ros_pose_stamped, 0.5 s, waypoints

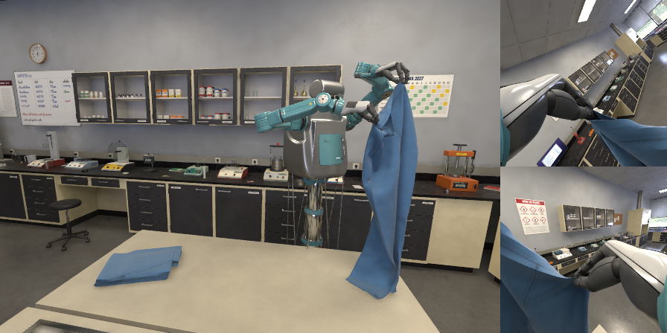R 520 -219 803, 34 73 -59, 93 -18 31, 0, tips 13 37 125, 21 47 125, 2 47 126. L 511 -43 970, 64 4 -77, -77 -4 -64, 0, tips 15 -40 126, 23 -50 126, 6 -52 126. Base. Camera 1112 -1147 778, -85 49 -18, 49 87 1
right_pose: {position: {x: 0.5197, y: -0.2190, z: 0.8028}, orientation: {x: -0.642, y: -0.620, z: -0.420, w: 0.164}}
right_gripper: {position: 0.0000}
right_thumb: {thumb_x: 0.0132, thumb_y: 0.0368, thumb_z: 0.1250}
right_index: {index_x: 0.0209, index_y: 0.0470, index_z: 0.1246}
right_middle: {middle_x: 0.0022, middle_y: 0.0469, middle_z: 0.1256}
left_pose: {position: {x: 0.5106, y: -0.0427, z: 0.9697}, orientation: {x: -0.683, y: 0.647, z: -0.232, w: 0.247}}
left_gripper: {position: 0.0000}
left_thumb: {thumb_x: 0.0153, thumb_y: -0.0399, thumb_z: 0.1259}
left_index: {index_x: 0.0229, index_y: -0.0504, index_z: 0.1257}
left_middle: {middle_x: 0.0057, middle_y: -0.0518, middle_z: 0.1265}
base: {forward: 0.0000, left: 0.0000, turn_left: 0.000}

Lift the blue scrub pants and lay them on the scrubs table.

right_pose: {position: {x: 0.5153, y: -0.1976, z: 0.7739}, orientation: {x: -0.633, y: -0.571, z: -0.457, w: 0.254}}
right_thumb: {thumb_x: 0.0185, thumb_y: 0.0674, thumb_z: 0.1114}
right_index: {index_x: 0.0187, index_y: 0.0285, index_z: 0.1154}
right_middle: {middle_x: 0.0055, middle_y: 0.0371, middle_z: 0.1198}
left_pose: {position: {x: 0.5127, y: -0.0563, z: 0.9732}, orientation: {x: -0.673, y: 0.657, z: -0.236, w: 0.246}}
left_gripper: {position: 0.0004}
left_thumb: {thumb_x: 0.0188, thumb_y: -0.0742, thumb_z: 0.1103}
left_index: {index_x: 0.0183, index_y: -0.0298, index_z: 0.1160}
left_middle: {middle_x: 0.0048, middle_y: -0.0412, middle_z: 0.1203}
base: {forward: -0.0001, left: -0.0002, turn_left: 0.000}
